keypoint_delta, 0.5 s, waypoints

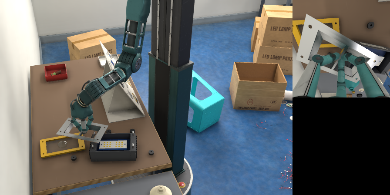R -276 998 1140, -1 100 1, 96 2 -28, 1, tips 0 -13 151, 5 3 151, -6 3 150. Base. Camera 1117, 0 58 81, 100 0 0

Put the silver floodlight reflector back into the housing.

R605504454476499493525499506t500525485i472484476m526485478 B500500500
